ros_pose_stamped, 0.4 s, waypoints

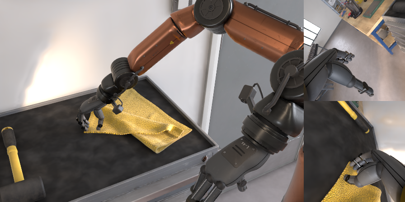R 441 -633 974, -1 0 -100, 86 -50 -1, 24, tips 13 21 104, 18 58 105, 3 58 105, -10 58 103. L 423 -74 1231, 0 0 -100, -100 0 0, 81, tips 13 10 103, 18 -89 104, 3 -89 105, -11 -90 102. Camera 688 193 1661, -40 -72 -57, -88 47 2
right_pose: {position: {x: 0.4413, y: -0.6335, z: 0.9742}, orientation: {x: -0.867, y: -0.498, z: 0.006, w: 0.003}}
right_gripper: {position: 0.0240}
right_thumb: {thumb_x: 0.0125, thumb_y: 0.0210, thumb_z: 0.1043}
right_index: {index_x: 0.0178, index_y: 0.0577, index_z: 0.1050}
right_middle: {middle_x: 0.0034, middle_y: 0.0575, middle_z: 0.1048}
right_ring: {ring_x: -0.0105, ring_y: 0.0578, ring_z: 0.1025}
left_pose: {position: {x: 0.4230, y: -0.0737, z: 1.2306}, orientation: {x: 0.707, y: -0.707, z: 0.000, w: 0.000}}
left_gripper: {position: 0.0806}
left_thumb: {thumb_x: 0.0126, thumb_y: 0.0103, thumb_z: 0.1033}
left_index: {index_x: 0.0178, index_y: -0.0890, index_z: 0.1043}
left_middle: {middle_x: 0.0034, middle_y: -0.0895, middle_z: 0.1053}
left_ring: {ring_x: -0.0106, ring_y: -0.0901, ring_z: 0.1021}

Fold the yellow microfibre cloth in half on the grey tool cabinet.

right_pose: {position: {x: 0.4372, y: -0.6300, z: 0.9685}, orientation: {x: -0.865, y: -0.502, z: 0.006, w: 0.003}}
right_gripper: {position: 0.0011}
right_thumb: {thumb_x: 0.0140, thumb_y: 0.0408, thumb_z: 0.0993}
right_index: {index_x: 0.0177, index_y: 0.0476, index_z: 0.1030}
right_middle: {middle_x: 0.0034, middle_y: 0.0513, middle_z: 0.1037}
right_ring: {ring_x: -0.0105, ring_y: 0.0516, ring_z: 0.1026}
left_pose: {position: {x: 0.4232, y: -0.0734, z: 1.2305}, orientation: {x: 0.707, y: -0.707, z: 0.000, w: 0.000}}
